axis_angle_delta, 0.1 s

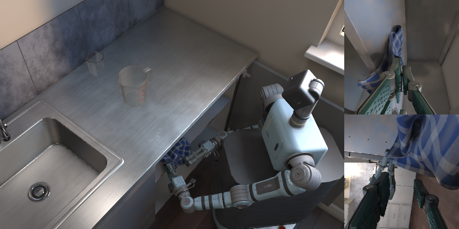R 412 -113 549, 85 52 -7, 1 -15 -99, 41. L 522 -77 577, 26 -96 -14, 4 -14 99, 2. Camera 675 782 2090, -11 -61 -78, -99 13 4

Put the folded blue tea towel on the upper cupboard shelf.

right position: -0.2 0.2 -1.3; rotation: -0.51 -0.85 0.12 6.6
left position: 0.0 0.0 0.0; gripper: 0.5
